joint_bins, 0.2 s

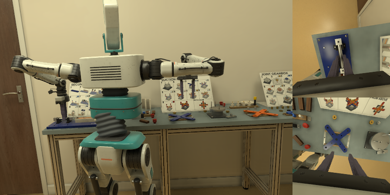R joints 80 80 -69 117 -86 101 -156, 369 -384 168, 0 0 -100, 23 -97 0, 60. L joints 55 116 -82 129 -94 63 -62, 219 480 47, 0 0 -100, 97 23 0, 15. Torso joints 370. Base. Camera -1052 -458 434, 95 24 -18, 24 -97 -5

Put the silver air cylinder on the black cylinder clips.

128 128 128 128 128 128 128 120 128 129 127 128 129 126 126 68 128 128 128 128
